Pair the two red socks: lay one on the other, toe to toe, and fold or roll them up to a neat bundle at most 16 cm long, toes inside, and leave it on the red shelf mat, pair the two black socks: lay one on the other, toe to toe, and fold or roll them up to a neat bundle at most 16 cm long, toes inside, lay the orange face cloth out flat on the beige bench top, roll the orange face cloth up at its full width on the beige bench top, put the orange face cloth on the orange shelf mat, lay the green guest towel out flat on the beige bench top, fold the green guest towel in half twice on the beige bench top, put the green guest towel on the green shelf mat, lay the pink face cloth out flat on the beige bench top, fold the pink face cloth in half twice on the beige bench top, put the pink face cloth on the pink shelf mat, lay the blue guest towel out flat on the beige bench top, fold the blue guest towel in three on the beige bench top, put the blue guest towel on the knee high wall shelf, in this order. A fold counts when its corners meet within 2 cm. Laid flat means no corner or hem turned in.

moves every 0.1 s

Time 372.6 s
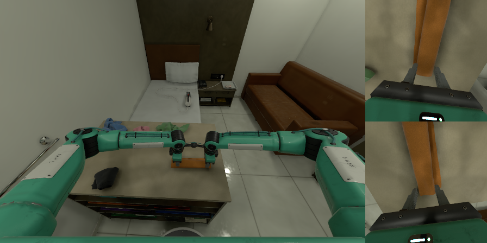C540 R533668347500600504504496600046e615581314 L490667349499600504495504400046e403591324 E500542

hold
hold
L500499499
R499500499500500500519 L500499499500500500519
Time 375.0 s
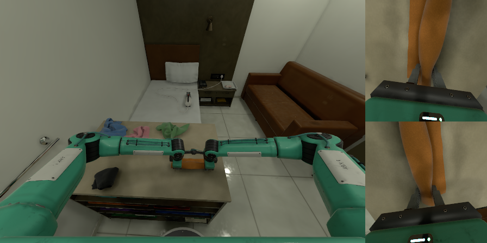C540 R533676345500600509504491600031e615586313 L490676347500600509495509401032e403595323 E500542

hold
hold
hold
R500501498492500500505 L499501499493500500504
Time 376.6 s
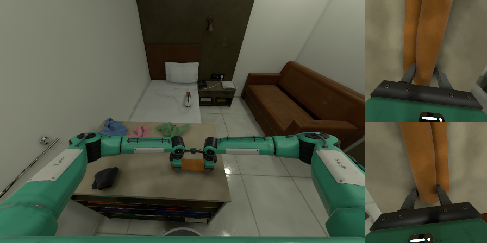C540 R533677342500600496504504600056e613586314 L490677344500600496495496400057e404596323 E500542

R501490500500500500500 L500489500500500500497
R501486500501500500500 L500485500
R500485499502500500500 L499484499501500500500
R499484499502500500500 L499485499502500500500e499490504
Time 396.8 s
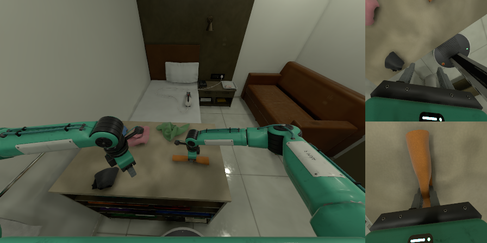C540 R511676357500600499504501600017e592586325 L443617312500600499567499426060e353562293 E500542

hold
R501500499
hold
R501499499500500500508
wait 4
R501500499500500500505
hold
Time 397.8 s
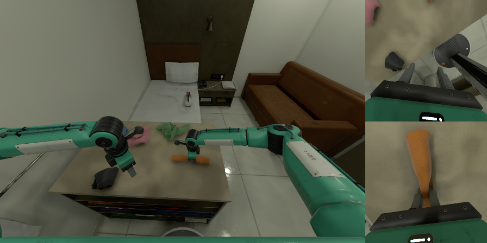C540 R511676357500600499504501600017e592587325 L443617312500600499567499426060e353562293 E500542

R501499499
R501499499500500500508
R501499499500500500505
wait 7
R501493499e500494502
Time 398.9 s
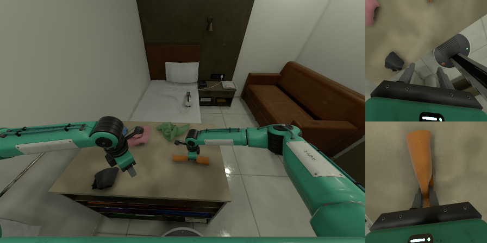C540 R511676356500600499504501600015e592586325 L443617312500600499567499426060e353562293 E500542

R501483499
R500476499
R501474498
R501474498
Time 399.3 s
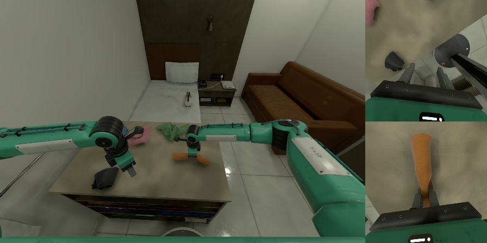C540 R511666356500600499504501600015e594581326 L443617312500600499567499426060e353562293 E500542

R501474499
R500480499
R501490499
hold
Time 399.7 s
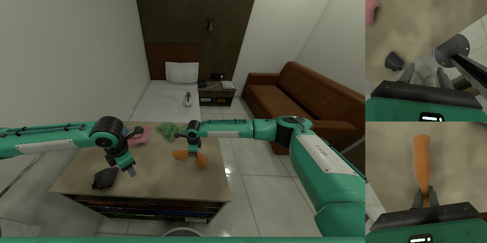C540 R511660356500600499504501600015e595578326 L443617312500600499567499426060e353562293 E500542

R500499499
hold
hold
hold
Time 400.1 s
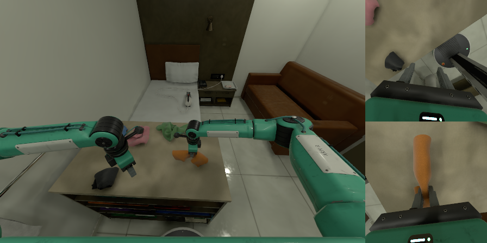C540 R511660356500600499504501600015e595578326 L443617312500600499567499426060e353562293 E500542

hold
hold
hold
hold
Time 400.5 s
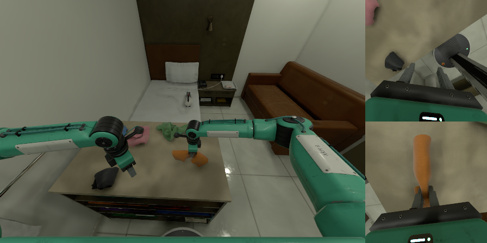C540 R511660356500600499504501600015e595578326 L443617312500600499567499426060e353562293 E500542

hold
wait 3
R505489493501507500500
R509478487501513500500e513488497
R511473485500515500500e515486496
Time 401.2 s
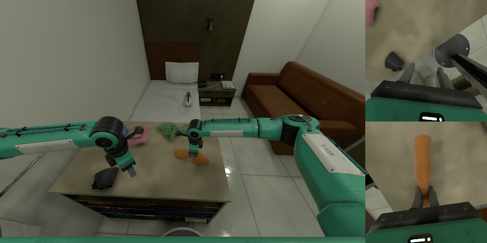C540 R513655353500600500514500599015e598575325 L443617312500600499567499426060e353562293 E500542

R511474485499515500500e514488496
R510477485499516500500
R510479485500516500500
R510482484500516500500
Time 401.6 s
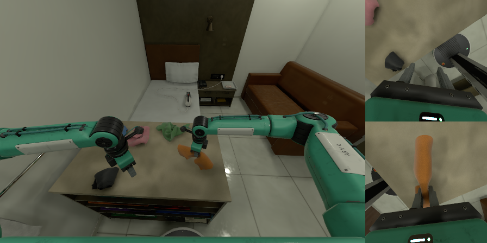C540 R517644347500600500540500592015e605571323 L443617312500600499567499426060e353562293 E500542

R510485482500516500500
R511487482500516500500
R512489482500516500500
R512490483499516500500
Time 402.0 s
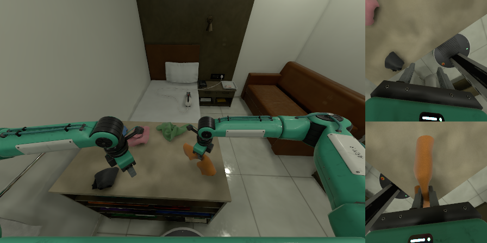C540 R522639339500600500561500580015e611569320 L443617312500600499567499426060e353562293 E500542

R511491483499516500500
R511491482500517500500e512495493
R512491482500517500500
R511490482500516500500
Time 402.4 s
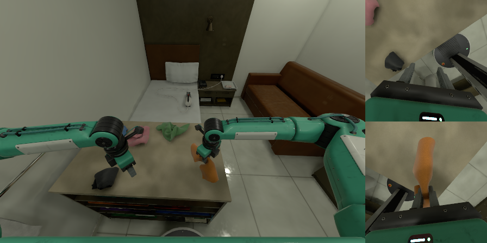C540 R527635332499600500579500562015e617567316 L443617312500600499567499426060e353562293 E500542

R511490481500516500500
R511490481500516500500
R511491482499516500500
R511491482499516500500
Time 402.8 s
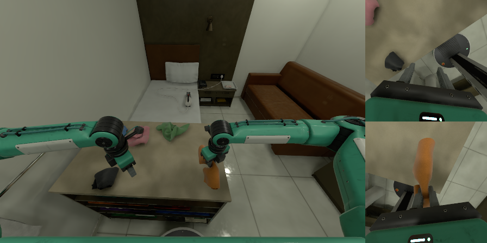C540 R531632325499600500591501541015e622567312 L443617312500600499567499426060e353562293 E500542

R510491483500515500500
R506494489500510500500
hold
hold
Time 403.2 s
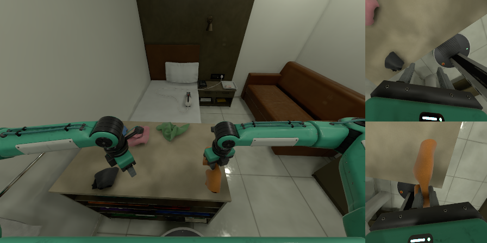C540 R533630321499600500595501530015e625566310 L443617313500600499567499426060e353562294 E500542

hold
hold
hold
hold
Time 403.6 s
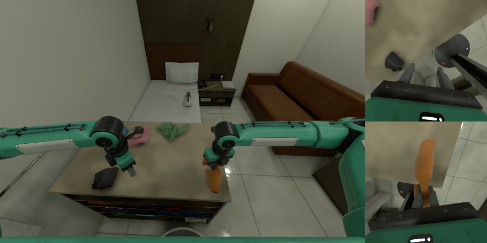C540 R533630321499600500595501530015e625566310 L443617312500600499567499426060e353562293 E500542

hold
R501498499 L500498499
R501492499e499491501 L500493499e500494499
R500485499e499483501 L500485499e500485500
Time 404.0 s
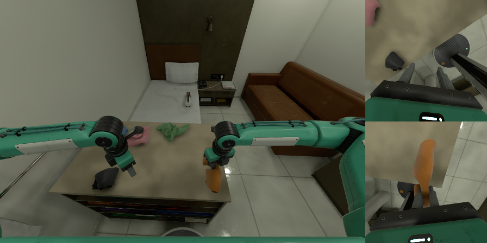C540 R533629321499600500595501530015e625566310 L443617312500600499567499426060e353562293 E500542

R500478499e499478501 L501478498e500479500
R500474499e499477501 L501474498e500477501
R500474499e500478501 L500474499e501478500
R501476499e499479501 L500476499e501480500
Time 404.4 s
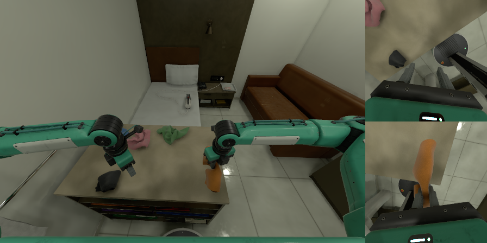C540 R533628321499600500595501530015e625566310 L443615312500600499567499426060e353562293 E500542

R501481499e500482500 L500481499e500482500
R500482499e499483500 L501482499e500482501
R500480499e499480501 L501480499e500480500
R500479499e499479501 L500479499e500479500
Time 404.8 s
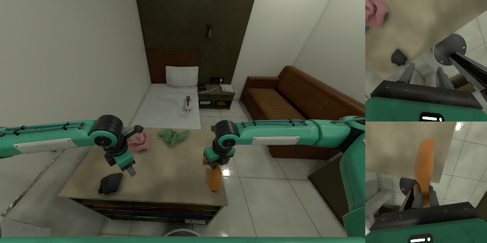C540 R533628321499600500595501530015e625566310 L443616312500600499567499426060e353562293 E500542

R500480499e499481501 L500480499e500481500
R500481498e499482500 L500480499e500482501
R501481499e499481500 L501481499e500481500
R501486499e499483500 L501486499e500483500
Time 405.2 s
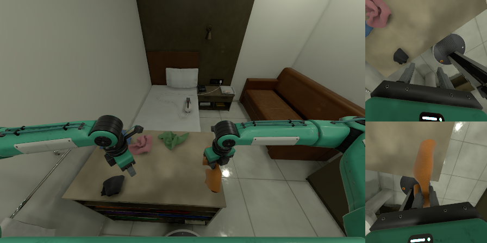C540 R533629321499600500595501530015e625566310 L443617312500600499567499426060e353563293 E500542

R501493499 L501493499
hold
L500499499
R500498499
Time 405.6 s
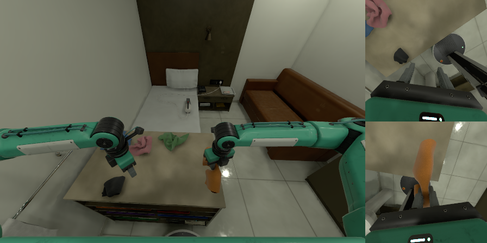C540 R533631321499600500595501530015e625566310 L443618312500600499567499426060e353563293 E500542

hold
hold
hold
hold
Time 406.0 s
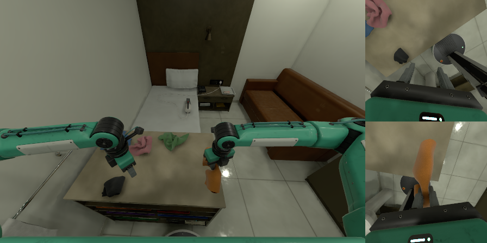C540 R533630321499600500595501530015e625566310 L443618312500600499567499426060e353563293 E500542

B500500495
B499499487
B498499478
B498499468
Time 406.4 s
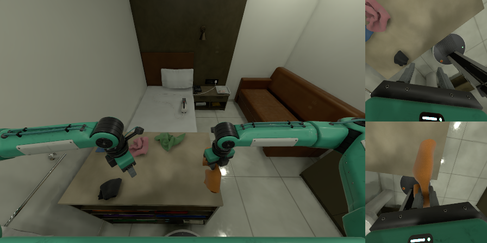C540 R533630321499600500595501530015e625566311 L443618312500600499567499426060e352563291 E500542

B498498459
R501499499 B497497451
B496497444
B495497437
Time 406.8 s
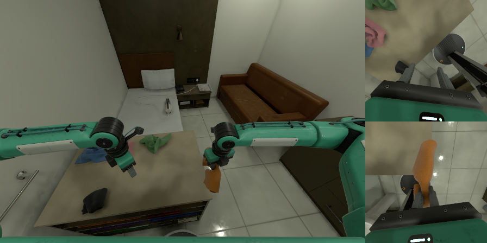C540 R533630321499600500595501530015e623566313 L443618312500600499567499426060e351563290 E500542

B495497432
B495497427
B495497422
B495496420
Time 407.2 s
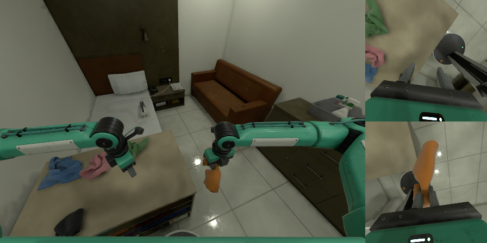C540 R533630321499600500595501530015e622566314 L443618312500600499567499426060e350562289 E500542

B495496419
B494496418
B494497418
B494497421
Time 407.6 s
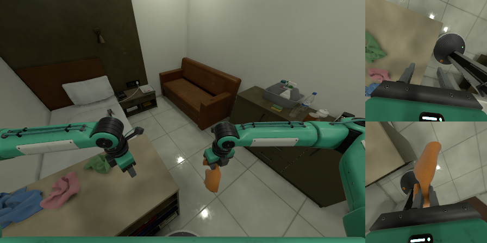C540 R533630321499600500595501530015e622566314 L443618312500600499567499426060e350562289 E500542

B495497424
B495496428
B496497433
B496497439
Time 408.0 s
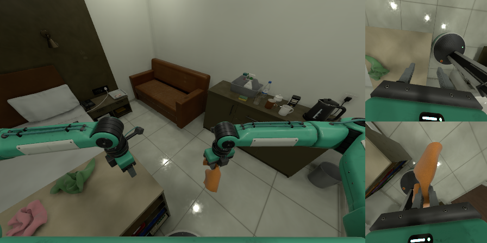C540 R533630321499600500595501530015e625566310 L443618312500600499567499426060e353562293 E500542

B496498446
B497498454
B498498462
B498498471
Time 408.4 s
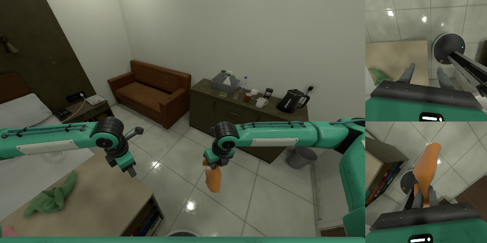C540 R533630321499600500595501530014e624566311 L443618312500600499567499426060e352563292 E500542

B498499481
B499500490
R499499498500500499514 B500500495
B501500494
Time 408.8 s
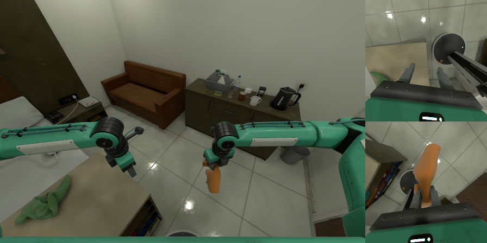C540 R533630321500600500595500530026e625566310 L443618312500600499567499426060e353563293 E500542

R500499500500500500490 B501499489
B500498482
B500497475
B501497469
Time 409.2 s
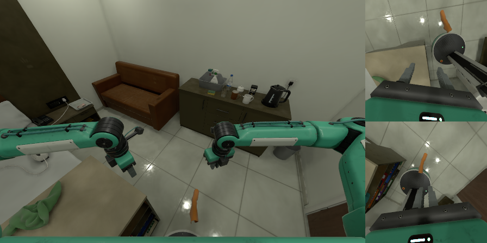C540 R533630321500600500595500530012e624566311 L443618312500600499567499426060e352563291 E500542

B501497464
R500500499 B501496458
B502495452
B502495447
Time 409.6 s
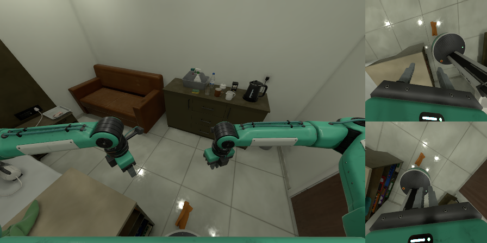C540 R533630321500600500595500530012e623566312 L443618312500600499567499426060e351563290 E500542

B501494442
B501494437
B502494433
B502493430
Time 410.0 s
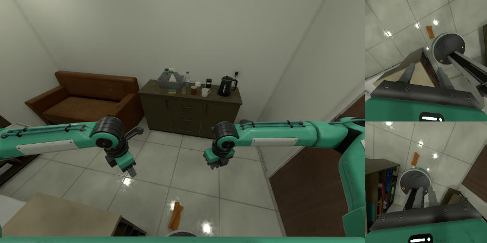C540 R533630321500600500595500530012e622566313 L443618312500600499567499426060e350563289 E500542

B502492426
B502492423
B502493420
B501492418
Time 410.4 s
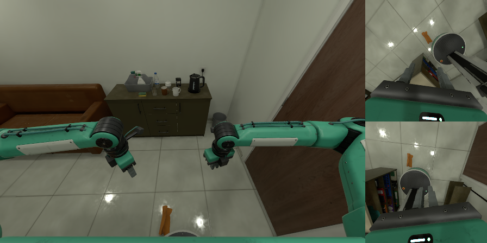C540 R533630321500600500595501530012e622566313 L443618312500600499567499426060e350562288 E500542

B502492417
B502492416
B502492414
B502491414
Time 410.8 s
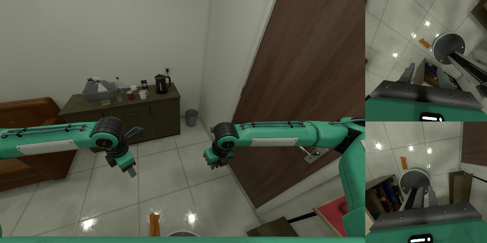C540 R533630321500600500595500530012e622566314 L443618312500600499567499426060e350562288 E500542

B502491415
B502492415
B502492416
B502492418
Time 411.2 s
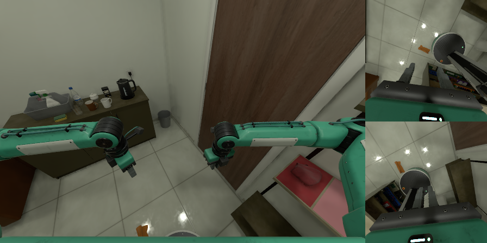C540 R533630321500600500595501530012e625566310 L443618312500600499567499426060e353562293 E500542

B502492420
B502492422
B501493425
B501493429
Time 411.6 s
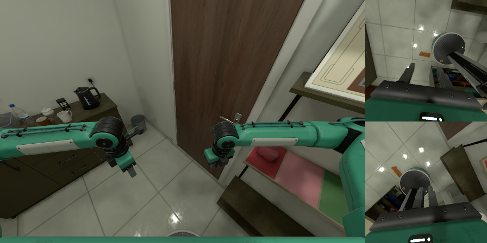C540 R533630321499600500595501530012e622566313 L443618312500600499567499426060e350562289 E500542

B502493433
B502494437
B501495441
B501495445
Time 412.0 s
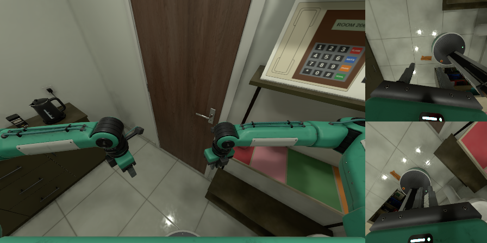C540 R533630321500600500595501530012e623566312 L443618312500600499567499426060e351562290 E500542

B502495450
B501496456
B501496462
B501497468
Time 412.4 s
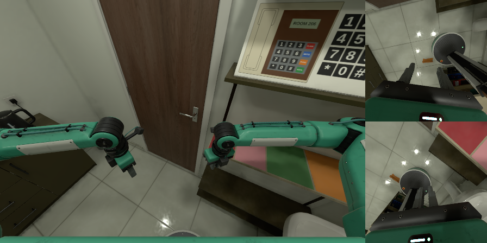C540 R533630321500600500595501530012e624566311 L443618312500600499567499426060e351562291 E500542

B501497474
B500498480
B500499486
B500499492
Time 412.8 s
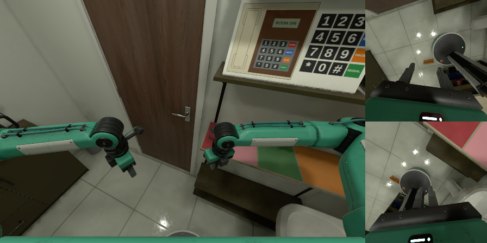C540 R533630321499600500595501530012e624566310 L443618312499600499567499426060e352562293 E500542

B502499494
B507499486
B513498471
B520496455
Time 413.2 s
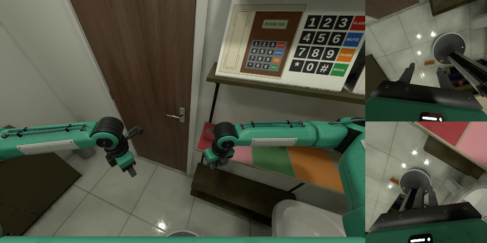C540 R534630322500600500595500530012e626566311 L443618313500600499567499426060e354563295 E500542

B525494443
B529492435
B530492432
B529493434
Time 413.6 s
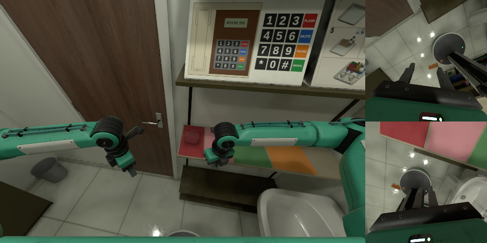C541 R533631321500600499595501530012e622566311 L443618312500600499567499426060e351562287 E500542

B526494439
B522494449
B516496463
B509498480
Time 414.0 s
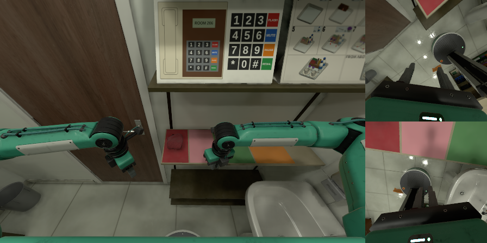C541 R533630320499600500595501530012e625566309 L443618312499600499567499426060e352562292 E500542

hold
hold
hold
hold
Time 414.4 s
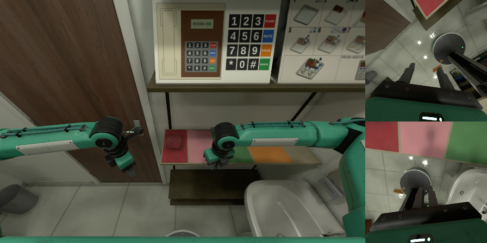C540 R533630321500600500595500530012e626566311 L443618312500600499567499426060e353562294 E500542

hold
hold
hold
hold
